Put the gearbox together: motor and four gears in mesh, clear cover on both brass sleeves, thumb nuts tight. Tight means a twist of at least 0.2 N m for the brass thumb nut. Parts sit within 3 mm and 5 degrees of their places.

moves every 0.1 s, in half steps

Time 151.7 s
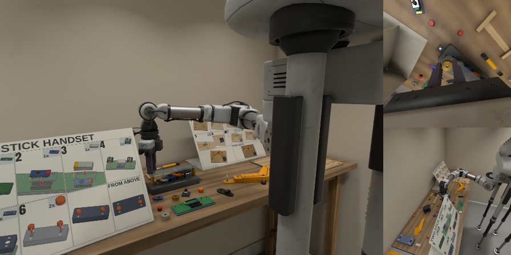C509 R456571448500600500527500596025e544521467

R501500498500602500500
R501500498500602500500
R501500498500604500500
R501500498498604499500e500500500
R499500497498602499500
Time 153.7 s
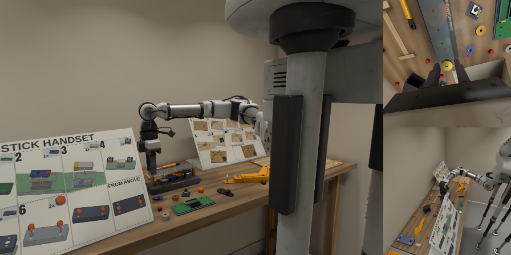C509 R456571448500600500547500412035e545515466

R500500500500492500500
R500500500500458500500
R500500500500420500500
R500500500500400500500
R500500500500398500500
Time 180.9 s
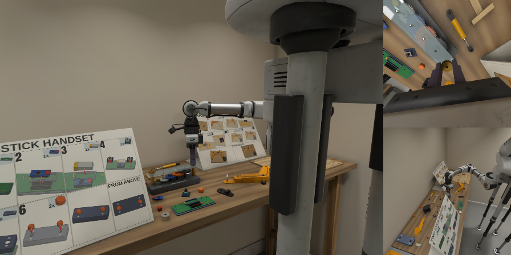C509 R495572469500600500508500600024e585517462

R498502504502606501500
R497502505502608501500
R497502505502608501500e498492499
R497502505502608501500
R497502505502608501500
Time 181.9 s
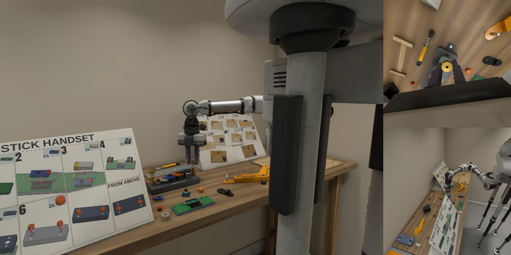C509 R495572469500600499589500454024e586511461

R500502504501608498500
R500502504501608498500
R501502503501600498500e499486497
R501502503500564500500
hold
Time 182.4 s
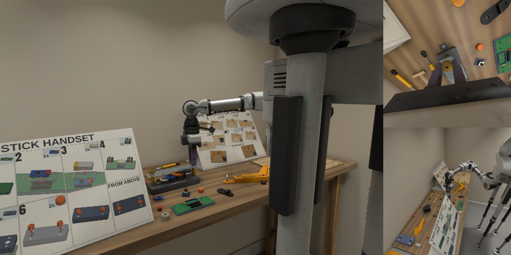C509 R495572469500600500523500403024e585507460

hold
hold
R501502503501502498510
R501502503501502498509
R501502503500500500500
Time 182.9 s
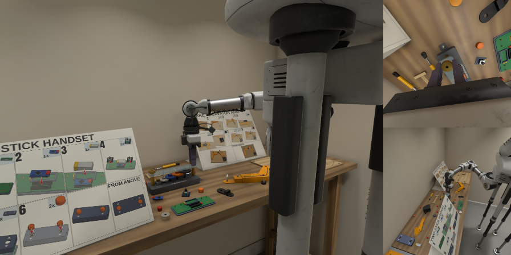C509 R495572469500600500521500402030e585506460

hold
hold
R500500500
R500500500500476500500
R498498499500434500500
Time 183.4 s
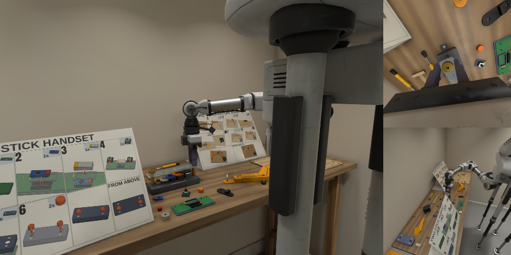C509 R495572469500600500535500406033e585507460

R498496499500404500500
R500498500500394500500
R500500500500392500500
R500500500500392500500
R500500500502392501500
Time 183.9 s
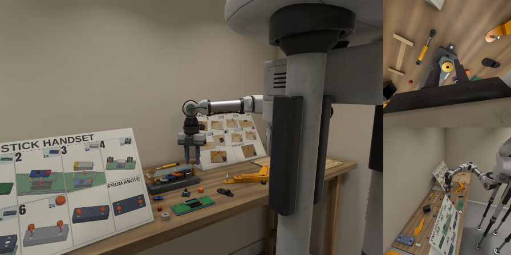C509 R495571469500600500597500477033e585511461

R500500500502392501500
R500500500500392500500e498522504
R500500500500392500500
R500500500500392500500
R500500500500392500500
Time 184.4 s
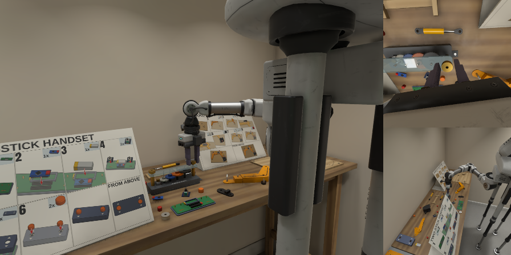C509 R495571469500600500571500570033e586515462

R500500500500392500500
R500500500500392500500
R500500500500392500500
R500500500500392500500
R500500500500392500500
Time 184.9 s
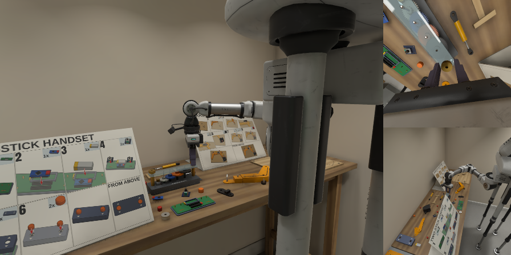C509 R495571469500600500489500599033e585518462

R500500500500392500500
R500500500500392500500
R500500500500392500500e499518502
R500500500500392500500
R500502500500392500500
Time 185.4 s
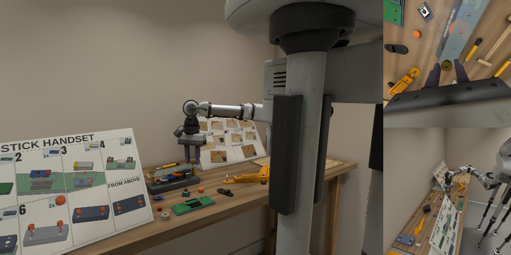C509 R495571469500600500406500535033e585521462

R500502500500392500500
R500500500500392500500
R500500500500392500500
R500500500500392500500
R500500500500392500500
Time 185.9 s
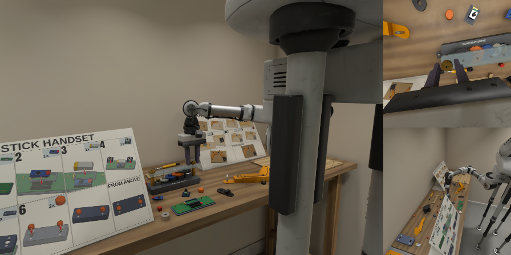C509 R495572469500600500420500439033e585523462

R500500500500392500500
R500500500500416500500
R500500500500460500500
R500500500500490500500
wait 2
R500500500500500500467
hold
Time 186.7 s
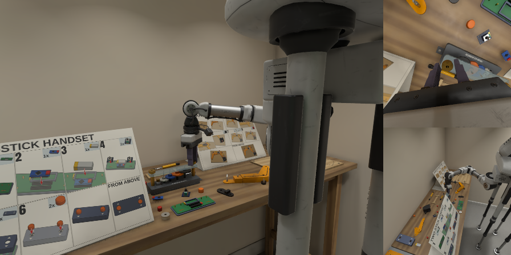C509 R495572469500600500458500409033e585524462

hold
hold
hold
hold
R501500503500524500500e500504500
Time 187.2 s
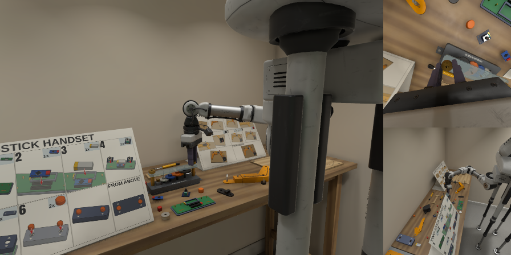C509 R495572469500600500456500410024e585524462

R501500503501568498500
R502500501501598498500
R502500501500608500500
R502500501500608500500e503498499
R500500500500608500500
